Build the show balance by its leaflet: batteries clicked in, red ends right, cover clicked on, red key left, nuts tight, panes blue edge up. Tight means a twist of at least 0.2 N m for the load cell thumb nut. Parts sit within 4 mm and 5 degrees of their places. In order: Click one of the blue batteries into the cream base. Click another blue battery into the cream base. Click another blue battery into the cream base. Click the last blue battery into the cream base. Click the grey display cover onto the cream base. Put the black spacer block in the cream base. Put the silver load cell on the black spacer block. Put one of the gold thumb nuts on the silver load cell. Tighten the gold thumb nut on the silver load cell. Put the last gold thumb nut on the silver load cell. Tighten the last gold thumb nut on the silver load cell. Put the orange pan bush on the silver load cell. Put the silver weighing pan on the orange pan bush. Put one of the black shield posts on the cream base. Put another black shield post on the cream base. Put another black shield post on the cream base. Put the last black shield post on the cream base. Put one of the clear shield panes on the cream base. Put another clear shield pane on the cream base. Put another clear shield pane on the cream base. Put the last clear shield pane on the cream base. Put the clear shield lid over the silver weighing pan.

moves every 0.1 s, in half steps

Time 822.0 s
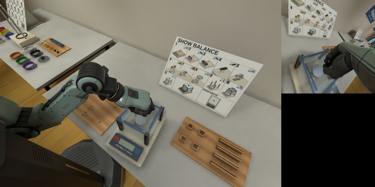C553 R497626322502600499600498507014t521542647i531576650m508575649r487551568e394614304

hold
R500498500
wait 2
R499498502500502500500
hold
R500498500500502500500
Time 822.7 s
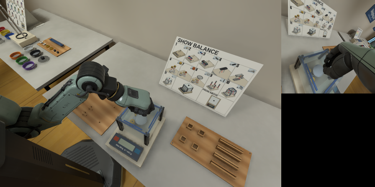C553 R497626323502600499600498506014t521543647i531576650m508575649r487551568e394614304

hold
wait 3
R500500500
R500502500
R500502500
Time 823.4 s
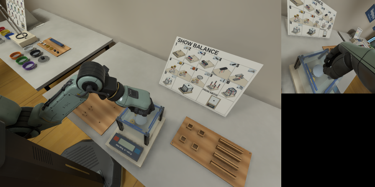C553 R497626323502600499600498506014t521542647i531576650m508575649r487551568e394614304

R500502500
hold
R500502500
hold
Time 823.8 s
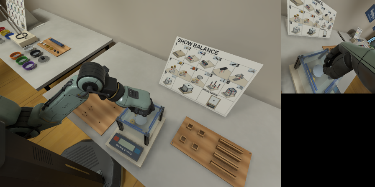C553 R497627323502600499600498506014t521542647i531576650m508575649r487551568e394614304

R500502500
hold
R500504500
hold
R500500500
hold
R500500500
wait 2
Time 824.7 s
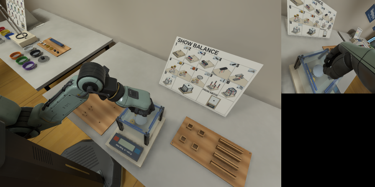C553 R497627323502600499600498506015t521542648i531576650m508575649r487551568e394614304

hold
Rt502514496i498492498m500494498
Rt501506498i499497499m500498499
Rt500499500i500501500m500501500
hold
Ri500501500m500501500
Rt500499500m500501500
Rt500498500i500502500m500503500
Rt500492500i500506500m500507500r500499502
Rt499489500i500507499m500509500r500499506
Rt499491501i500504500m500505501r500497508
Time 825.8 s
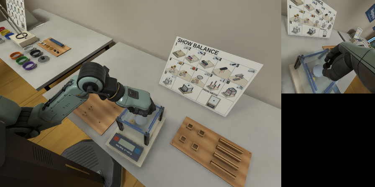C553 R497627323502600499600498506031t520534648i531583650m508583649r487550570e394614304

Rm500501501r500498508
Ri500499500m500499500r500499506
Rt500499500
Rt500496500i500503500m500503500r500500502
